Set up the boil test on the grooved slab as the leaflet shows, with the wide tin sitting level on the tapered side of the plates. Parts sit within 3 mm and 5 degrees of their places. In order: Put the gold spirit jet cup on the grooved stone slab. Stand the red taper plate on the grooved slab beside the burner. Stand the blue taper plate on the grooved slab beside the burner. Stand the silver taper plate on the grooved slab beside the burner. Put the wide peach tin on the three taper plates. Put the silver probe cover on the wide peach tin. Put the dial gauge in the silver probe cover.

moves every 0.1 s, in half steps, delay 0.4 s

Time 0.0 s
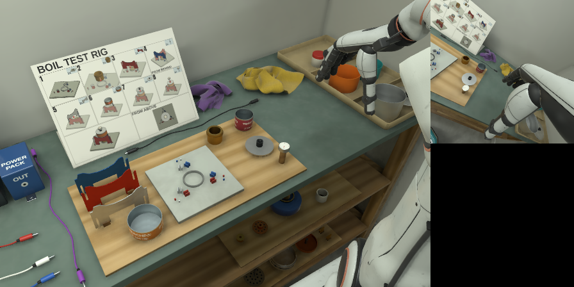C543 R578632440500600500451501587136t521485675i530648677m506649678r482650673l460647646e564559318

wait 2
Ri501500500m501500500r500485502l500497502
Ri503500500m502500500r501441491l502469509
Rm503500500r502417458l509424494
Ri502501500r503434425l510416453
Rr502472437l506450436
Rr501496470l501488454
R500500500l500502481
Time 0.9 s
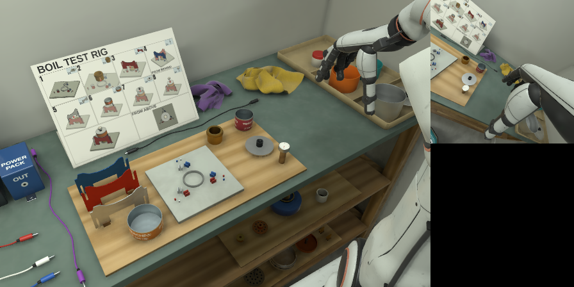C543 R578632440500600500452501587136t521485675i533648677m508649678r483585658l464604654e564559318

Rr500500497
Rl501501496 B500495500
B501482500
B502467500
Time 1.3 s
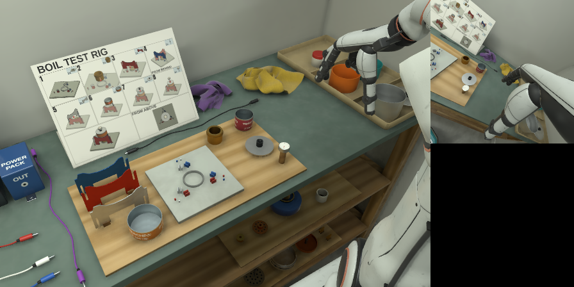C543 R578632440500600500452501587136t521484675i533648677m509649678r485557596l469554589e564559318

B503454500
B503449499
B503450499
B502458500
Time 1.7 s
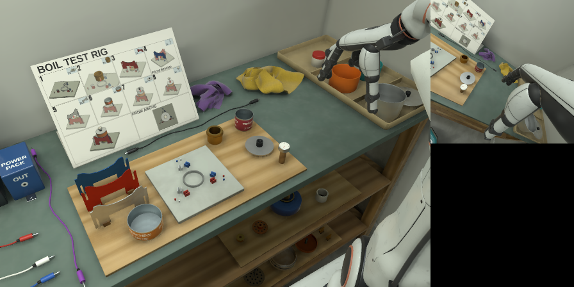C543 R584632444501600500451500587136t521484675i533648677m509649678r485557594l470555585e570559322

B501471500
B501487500
hold
R495498497
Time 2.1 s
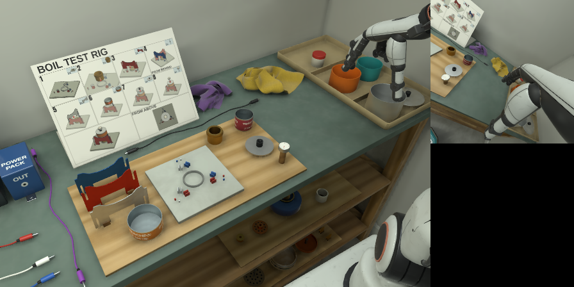C543 R603633456500600499452501587136t521484675i533648677m509649678r485557594l470555585e588559333

hold
hold
hold
hold
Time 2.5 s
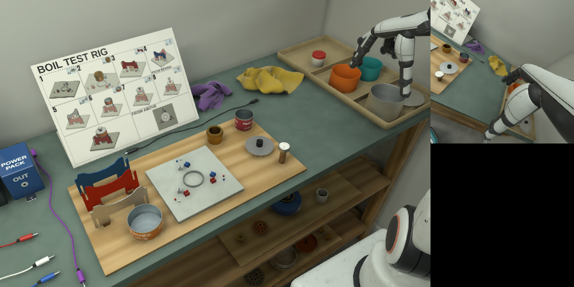C543 R605632457500600499452501587136t521484675i533648677m509649678r485557594l470555585e591559335

R482500499
R462502500t500502501i500499501m500498500
R437504501t500504501i500497501
R417508502500498500500t500502501i501498501
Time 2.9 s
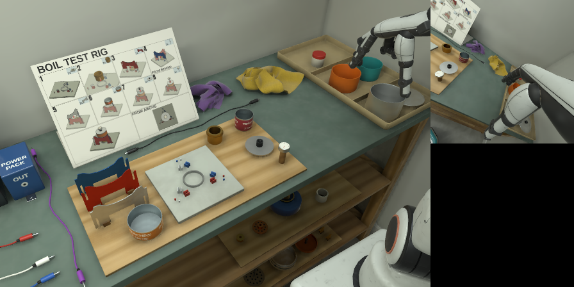C543 R605632457500600499452501587136t521484675i533648677m509649678r485557594l470555585e591559335

R407514502t500506501i501495500m500495500
R403520500501498502500t500508501i500493500m500492500
R403522500t500505500i500492499m500489500
R403526500501498502500t500505500m500494500
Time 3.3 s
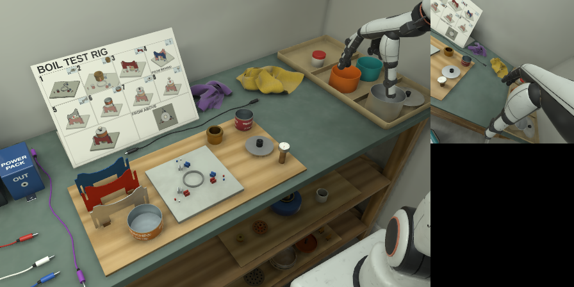C543 R590634458501600499451501587136t522488676i534645678m509647678r485557594l470555585e591559332

R404528502t500509500i500495500m500495500
R404532502502498503500t500511500i500492500m500493500
R407532502t500510500i500489500m500488500
R407534502501498502500t500502500i500497500m500497500
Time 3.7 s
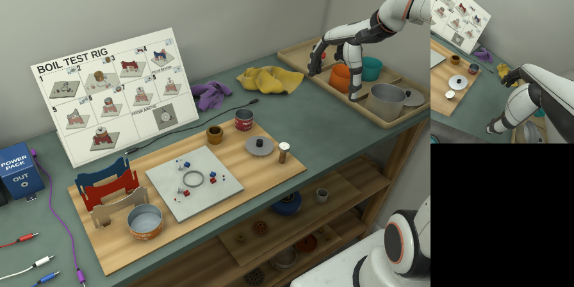C543 R571639458501600499450502587119t522495677i534636678m509636678r485557594l470555585e594559331

R406536501501498502500t500514500i500493501m500493500r500501497l501501497
R406536501502498503500t500502500i500495500m500496500r500501500l501500500
R409538501t500505500i500489500m500490500r500500501l500500501
R410540502501498504500t500502500i500491500m500489500
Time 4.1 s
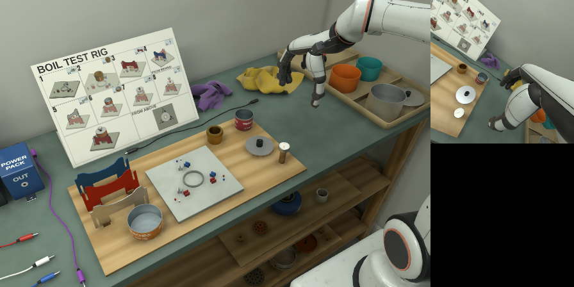C543 R551646458502600499449502586098t522507677i534626678m509627678r485557594l470555585e595559336

R410540502t500508500i500495500m500495500
R410542502501498502500t500502500i500497500m500496500
R412544501t500502500
R412546501502498503500m500499500
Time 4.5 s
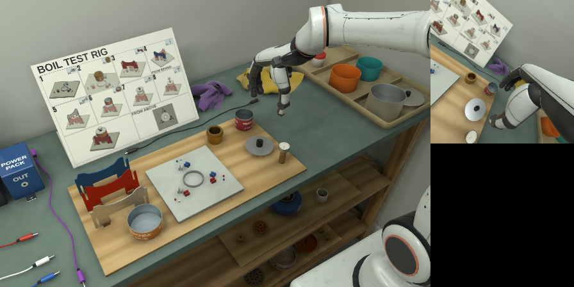C543 R530655459501600499448501585081t522514677i534615678m509617678r486557593l469556585e592559345

R419546501t500510499i500494499m500495499r500500498l501500498
R427544502t500500499i500499500m500499500r500500501l501500500
R449536500t499500500i500502500r500500501
R470526501i500503500
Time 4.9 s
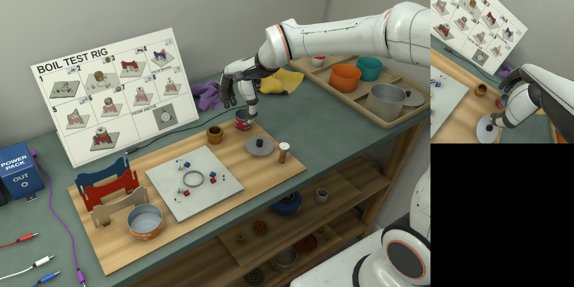C543 R510664459501600499447501585074t522518677i534613678m509613678r486557594l469556585e585560356

R488514502
hold
hold
hold
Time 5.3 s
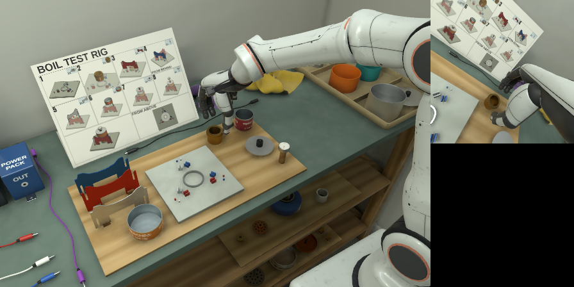C543 R497673460501600500447501585071t521520677i534612678m509612678r486557594l470556585e577563363

hold
hold
hold
R503496498
